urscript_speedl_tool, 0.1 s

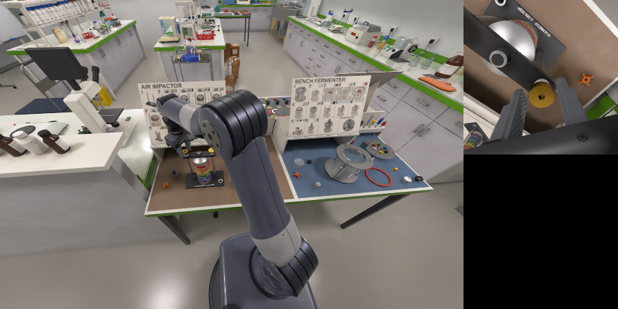R -205 506 458, 0 100 0, -46 0 -89, 37. Base. Head -6 49. Camera 751, 0 75 66, 100 0 0

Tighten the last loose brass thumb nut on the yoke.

speedl(in_tool([-0.003, 0.003, 0.000, 0.00, 0.05, -2.06]), a=5)
rq_move(169)
set_base([0.000, 0.000, 0.00])
set_head([0.00, 0.00])
